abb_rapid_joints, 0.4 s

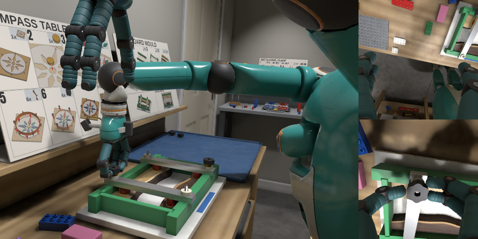R joints 112 9 -83 33 101 -88 136, 581 72 944, 0 0 -100, 3 -100 0, 29, tips 0 -26 129, 12 19 130, -12 20 130. L joints 118 80 -68 83 -71 116 -54, 470 337 1199, 0 0 -100, 0 -100 0, 126, tips 0 75 145, 12 -74 147, -12 -74 147. Torso joints 454. Base. Camera 298 702 1218, 19 -96 -19, -98 -20 5
T_ROB_R: MoveAbsJ [112.4,9.0,-82.8,33.4,100.7,-87.8,135.7], vmax, fine, tool0;
T_ROB_R: g_MoveTo 28.5;
T_ROB_R: Set_thumb [0.0,-26.3,129.0];
T_ROB_R: Set_index [11.5,18.7,130.4];
T_ROB_R: Set_middle [-11.5,20.0,130.5];
T_ROB_L: MoveAbsJ [118.0,79.7,-67.6,83.4,-70.7,115.8,-54.0], vmax, fine, tool0;
T_ROB_L: g_MoveTo 126.1;
T_ROB_L: Set_thumb [0.0,75.1,145.5];
T_ROB_L: Set_index [11.5,-74.1,146.5];
T_ROB_L: Set_middle [-11.5,-74.1,146.5];
Set_torso [454.2];
Set_base [0.0,0.0,0.0];

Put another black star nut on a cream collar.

T_ROB_R: MoveAbsJ [112.4,8.9,-82.8,33.4,100.6,-87.8,135.9], vmax, fine, tool0;
T_ROB_R: g_MoveTo 39.5;
T_ROB_R: Set_thumb [0.0,-29.9,129.1];
T_ROB_R: Set_index [11.5,27.3,130.6];
T_ROB_R: Set_middle [-11.5,28.1,130.8];
Set_base [0.0,-0.2,0.0];
